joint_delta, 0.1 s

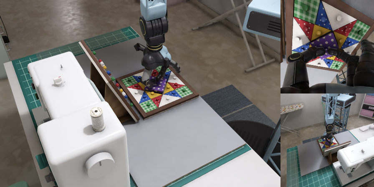R joints -38 60 -7 123 72 3 63, 463 227 62, -1 -8 -100, -18 -98 8, 6, tips 0 -18 158, 30 109 169, 0 11 160, -30 108 169. Torso joints 670. Camera 7 1019 863, 41 -60 -69, -84 -55 -2

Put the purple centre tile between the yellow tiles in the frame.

R509506510496498491494494t500503499i500500500m500497498r500500500
